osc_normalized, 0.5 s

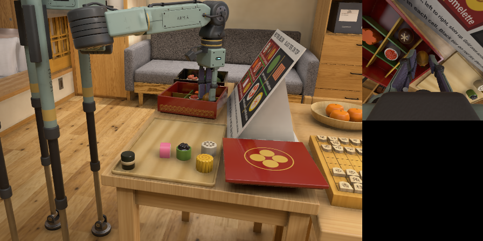R 637 -76 833, 0 0 -100, 64 -77 0, 30. Base. Camera 751 -1067 1133, -18 91 -37, 98 21 2

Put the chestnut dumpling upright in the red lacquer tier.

[-0.001, 0.001, -0.090, 0.000, 0.000, 0.000, 0.51, 0.000, 0.000, 0.000]
